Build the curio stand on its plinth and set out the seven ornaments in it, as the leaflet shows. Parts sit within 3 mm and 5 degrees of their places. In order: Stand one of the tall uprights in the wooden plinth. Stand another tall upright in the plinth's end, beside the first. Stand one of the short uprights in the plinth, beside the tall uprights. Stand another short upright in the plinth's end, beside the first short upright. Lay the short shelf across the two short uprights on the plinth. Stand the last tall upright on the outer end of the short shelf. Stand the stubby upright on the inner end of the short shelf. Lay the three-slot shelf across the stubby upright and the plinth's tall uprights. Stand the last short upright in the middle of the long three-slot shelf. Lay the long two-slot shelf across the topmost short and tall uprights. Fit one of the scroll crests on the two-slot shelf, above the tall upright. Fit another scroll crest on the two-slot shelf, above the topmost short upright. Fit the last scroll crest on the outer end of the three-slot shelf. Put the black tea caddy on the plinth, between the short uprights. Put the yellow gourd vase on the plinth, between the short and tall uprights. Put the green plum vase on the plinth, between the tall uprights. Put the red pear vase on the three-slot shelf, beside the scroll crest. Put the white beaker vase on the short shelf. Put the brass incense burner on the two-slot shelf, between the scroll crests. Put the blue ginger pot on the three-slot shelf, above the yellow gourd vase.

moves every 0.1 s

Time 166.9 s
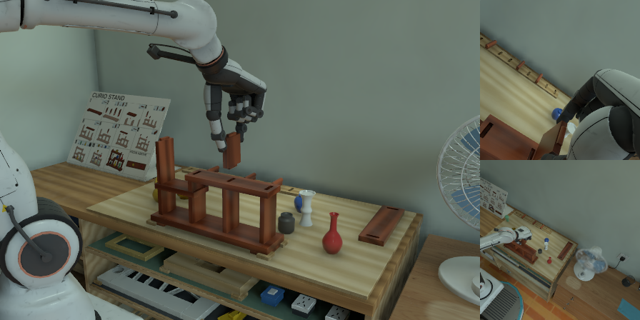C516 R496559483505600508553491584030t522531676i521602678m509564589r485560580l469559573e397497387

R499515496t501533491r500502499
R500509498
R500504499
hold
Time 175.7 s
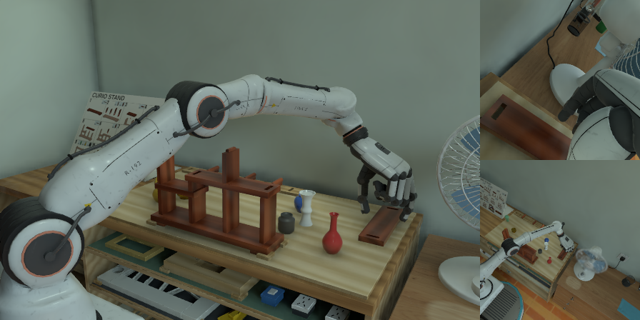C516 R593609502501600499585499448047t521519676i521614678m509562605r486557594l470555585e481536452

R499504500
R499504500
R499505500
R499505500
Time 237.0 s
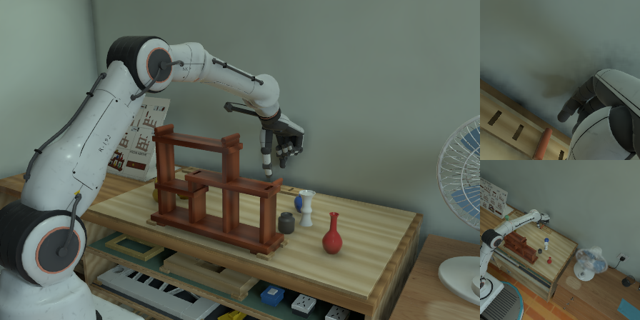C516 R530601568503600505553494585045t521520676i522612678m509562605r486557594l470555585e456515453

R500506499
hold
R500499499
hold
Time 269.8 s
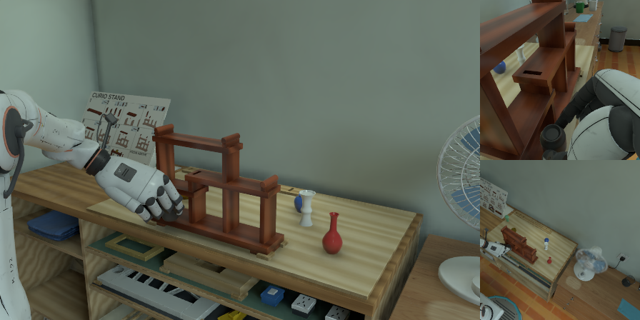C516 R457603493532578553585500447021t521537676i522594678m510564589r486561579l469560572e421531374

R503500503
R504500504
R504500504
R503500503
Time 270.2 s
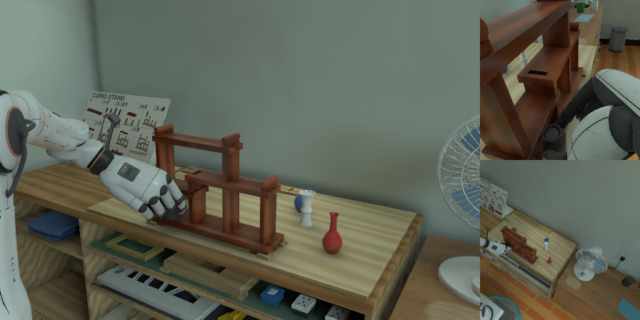C516 R459604495532579553585500447021t521537676i522594678m510564589r486561579l469560572e421531376

R502500502
R501501500
hold
R500501499
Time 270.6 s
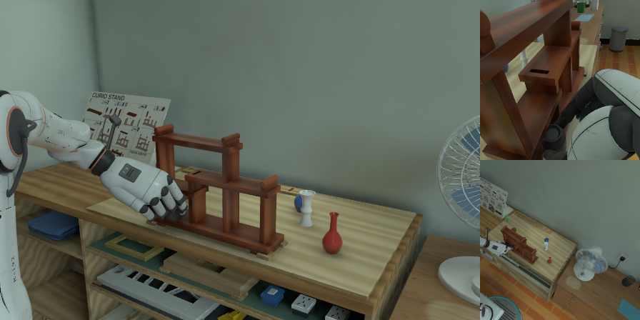C516 R459604495532578553585500447021t521537676i522594678m510564589r486561579l469560572e421531376

hold
R500501499
hold
R501501499
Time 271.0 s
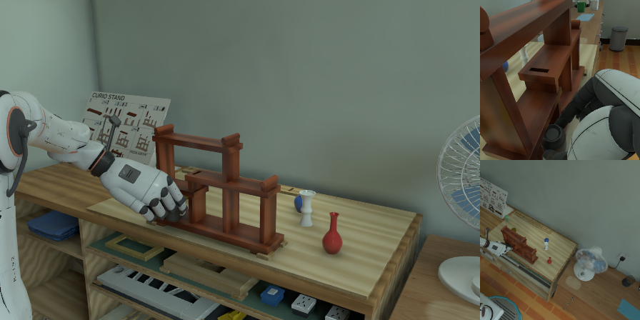C516 R459605496532578553585500447021t521537676i522594678m510564589r486561579l469560572e421531376

hold
R500499499
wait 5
Rt501510498i501489497
Rt500505499i500495499
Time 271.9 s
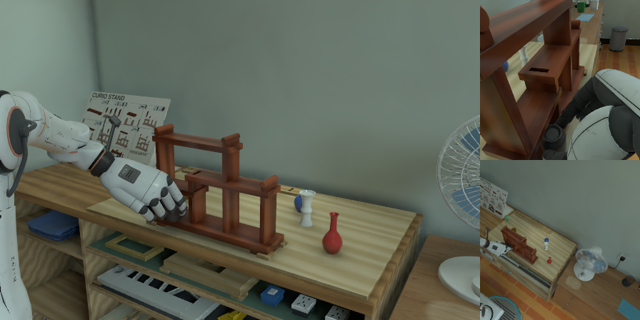C516 R459605496532578553585500447021t521537676i521594678m510564589r486561579l469560572e421531376

Rt500499500i500501500
hold
Rt500499500i500502500
Rt500499500
Rt500499500i500501500
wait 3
R499500497502500499500
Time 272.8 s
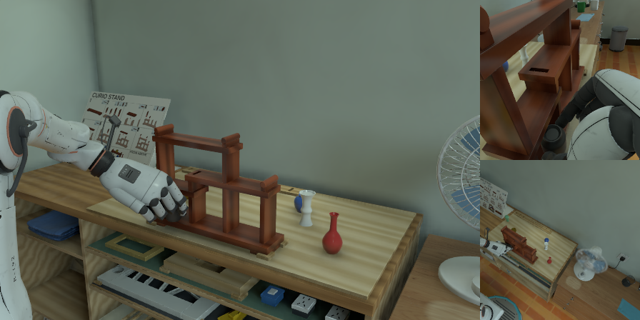C516 R459605496532578553585500447025t521534676i521597678m510564589r486561579l469560572e421531376

R497501494503500498500
R496500493504500497500i500501500m500499503r500499502l500499502
R497500493504500497500m500499508
R497500494504500498500m499499508r500497508l501497507
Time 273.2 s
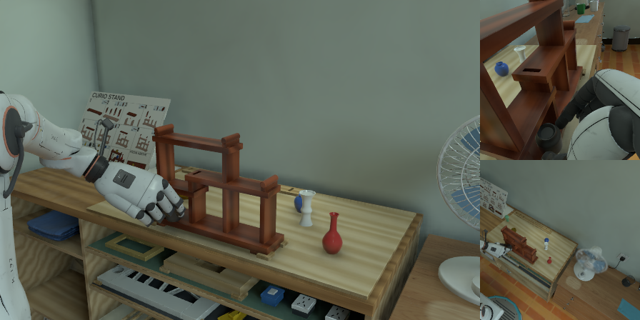C516 R457605493535574557585500447025t521534676i521598678m510563592r486560581l468559573e421530373

R496500494503500498500m499500509r500498506l501498504
R496500495503500498500m499500504r500496506l501498507
R497502495504500498500m500500503r500498505l501499506
R497502495504500498500t501504500i500494499m500499506r500500507l501499506
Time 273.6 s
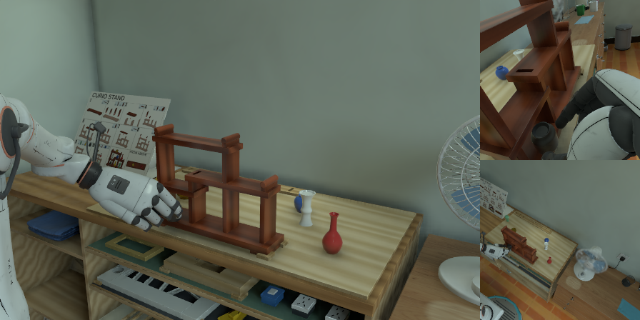C516 R456605492538570561585500448025t521534676i522599678m509563600r486556589l470556581e421530371

R498501495503500498500r500501505
R499500496502501498500t500504500i500495500
R500501497t500503500i500497500
R500500499500500500500t499500500i499500500
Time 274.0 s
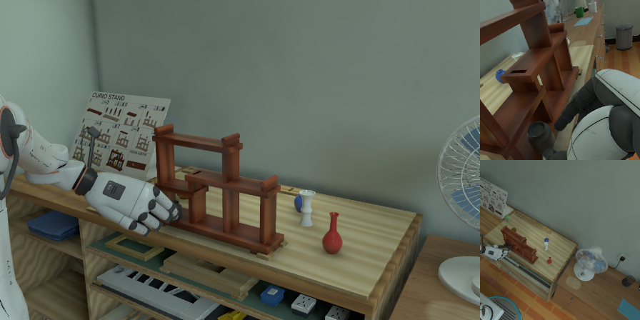C516 R455606490540567563585499447017t522539676i522593678m509562605r486557594l470555585e421530370

Rt500504499i500495499m500500499r500501498l500500499
Rt500502500i500497500m500500501r500501500l501500500
Rt500503500i500496500l501500500
R500500499t500502501i500497501m500500501r500500501l500500501
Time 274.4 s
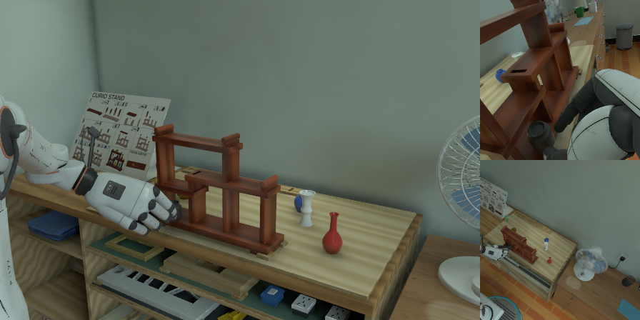C516 R455606490540567563585500447013t522542676i522590678m509562606r486558593l470555585e421530370

Rt500503500i500496500
Rt500504500i500496500
Rt500505500
Rt500503499i500496499m500500499r500500499l500500499
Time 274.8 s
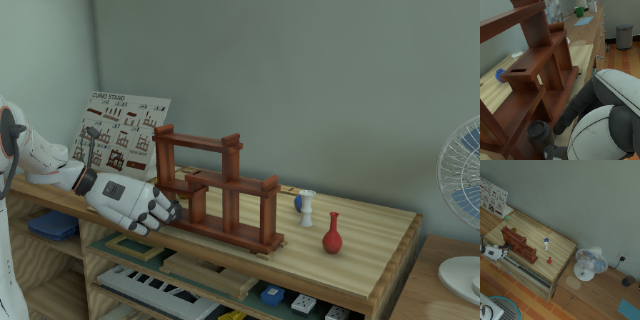C516 R455606490540567563585500447006t522546676i522586678m509562606r486557594l470555585e421530370

Rt499500500i500499500m499500500r500499500
Rt500501500i500498500
R502499500t500505499i501495499m500500498r500500498l501500498
R503499501t500501500i500501500m501500500r500501500l501500500
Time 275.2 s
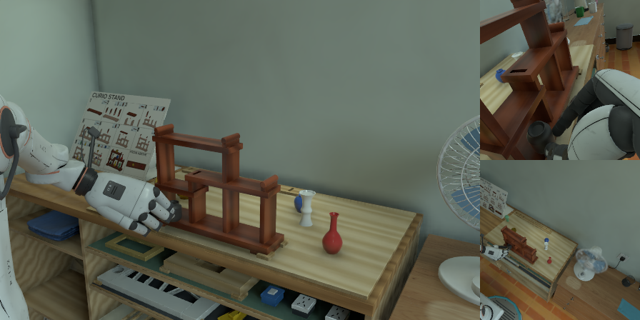C516 R455606491540567563585500447000t522550676i523581677m509562604r486557592l470555583e421530370

R503499503r500500501
R503499504m500500501
R503500503l500500501
R504500503
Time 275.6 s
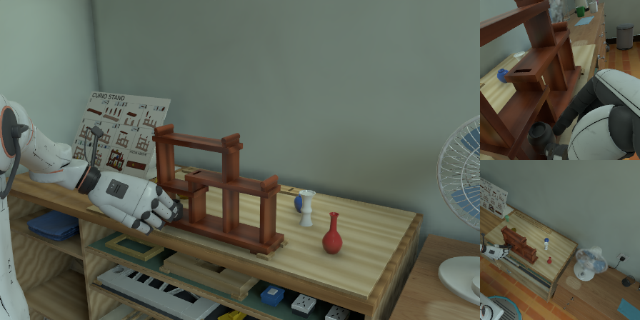C516 R456606492540567563585500447004t521548676i522585678m509562605r486557594l470555585e421530372

R504500503
R503499503
R503499503
R503499503
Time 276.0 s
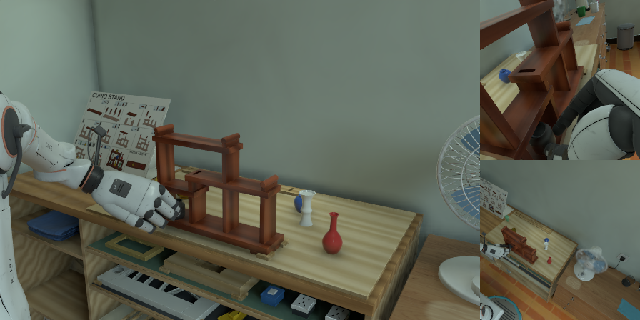C516 R458606494540567563585500447004t521548676i522585678m509562605r486557594l470555585e421530373

R503500503
R503499503
R504499504
R504499504
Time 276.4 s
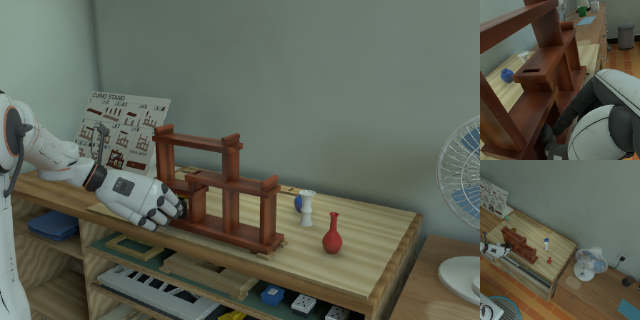C516 R459606496540567563585500447004t521548676i522585678m509562605r486557594l470555585e421531375

R504500503
R503499502
R502499502
R502499502
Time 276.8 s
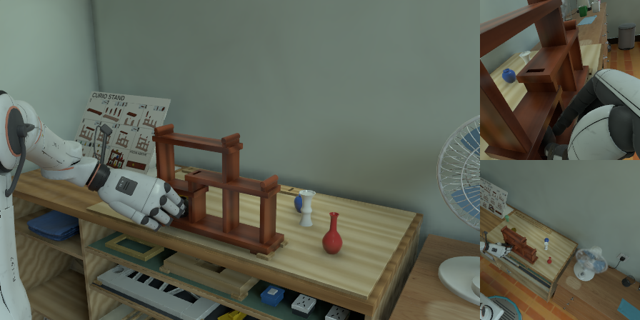C516 R460606498540567563585500447004t521548676i522585678m509562605r486557594l470555585e421531376

hold
R501500500
hold
hold
hold
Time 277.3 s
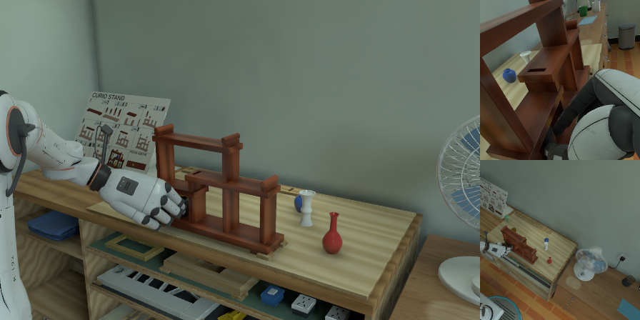C516 R460606498540567563585500447004t521548676i522585678m509562605r486557594l470555585e421531376

R498498495
R494497490501500500500
R489496485
R486496482501500500500t500499500i500501500
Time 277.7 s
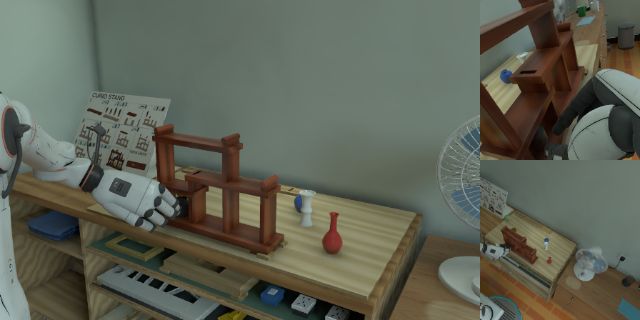C516 R456605493540566564585500447004t521548676i522585678m509562605r486557594l470555585e421530373

R481496484502500499500
R475495491t500497500i499503500
R470494503502500499500
R468494514502501499500t500497500i499504500
